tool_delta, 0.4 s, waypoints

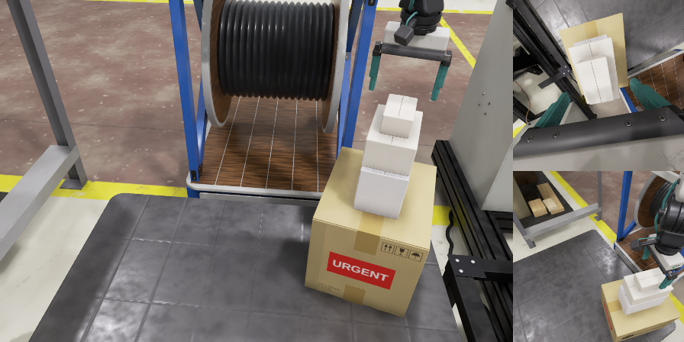R 296 380 757, 0 100 0, -93 0 36, 110. Camera 1049, 0 62 79, 100 0 0

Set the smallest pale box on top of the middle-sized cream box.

R481529432500500500500
